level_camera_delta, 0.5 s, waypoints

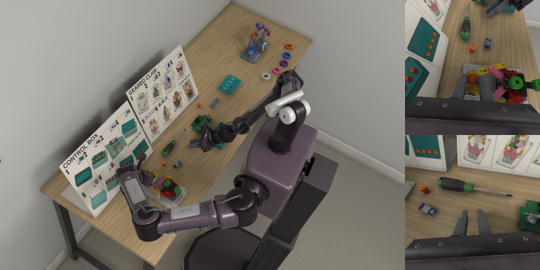R 161 1637 1187, -69 71 16, 24 1 97, 19. L -24 1602 981, 39 75 54, 85 -7 -51, 24. Base. Camera 1674, 10 79 60, 99 -13 0

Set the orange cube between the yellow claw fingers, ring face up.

R500500500 L501507496511500503476 B500500500
